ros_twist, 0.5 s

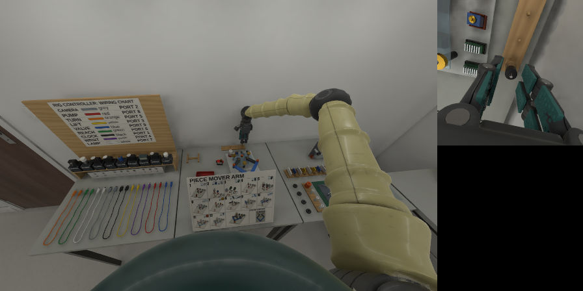R 923 -264 91, 0 0 -100, 100 3 0, 32. Base. Head -5 45. Camera 132 -8 836, 70 -6 -71, -9 -100 0

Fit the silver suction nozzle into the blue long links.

twist: {linear: {x: 0.002, y: -0.002, z: -0.028}, angular: {x: 0.00, y: 0.00, z: 0.00}}
gripper: {position: 0.032}
cmd_vel: {linear: {x: 0.000, y: 0.000}, angular: {z: 0.000}}
head: {pan: 0.00, tilt: 0.00}
